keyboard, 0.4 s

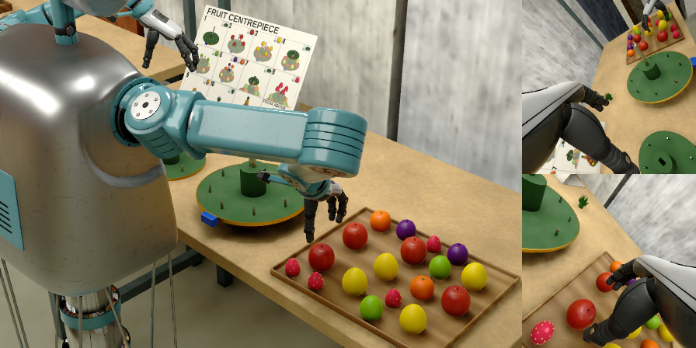R 110 926 1361, 0 100 -1, 60 0 80, 76, tips 15 1 124, 21 92 126, 4 92 125. L -236 755 1810, 1 100 0, -98 1 18, 96, tips 15 12 123, 21 -106 124, 4 -106 125. Base. Camera 1897, -1 51 86, 100 2 0

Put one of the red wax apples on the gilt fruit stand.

R> f5 L> a1 w1
